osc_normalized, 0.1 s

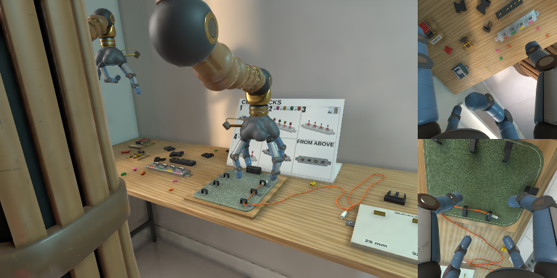R 481 -277 78, 0 1 -100, 70 -71 0, 128, tips 0 -79 179, 70 0 179, 0 68 179, -69 0 179. L 578 341 344, 0 0 -100, 0 -100 0, 195, tips 0 110 179, 144 0 159, 0 -110 179, 26 0 114. Base. Camera -325 -431 419, 89 36 -27, 36 -93 -8

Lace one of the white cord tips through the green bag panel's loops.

[0.014, -0.004, -0.002, -0.006, -0.011, 0.109, -0.12, 0.000, 0.017, 0.000, -0.022, 0.000, 0.000, 0.000, -0.022, 0.000, 0.022, 0.000, 0.000, 0.000, 0.000, 0.000, 0.000, 0.000, 0.000, -1.00, 0.000, 0.000, 0.000, 0.000, 0.000, 0.000, 0.000, 0.000, 0.000, 0.000, 0.000, 0.000, 0.000, 0.000, 0.000]
